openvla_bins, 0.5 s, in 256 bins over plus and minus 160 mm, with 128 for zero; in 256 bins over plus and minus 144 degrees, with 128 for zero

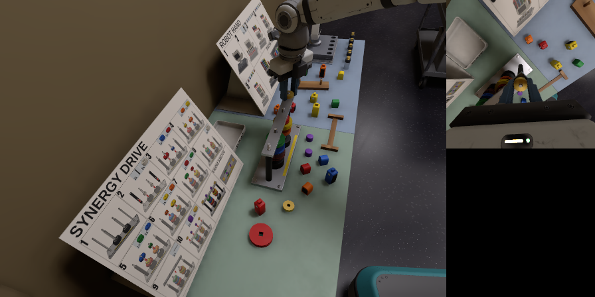R 194 -163 775, 12 67 73, 86 -45 26, 27. Camera 638, -12 -67 -73

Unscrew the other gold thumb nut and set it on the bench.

128 128 128 121 93 89 0
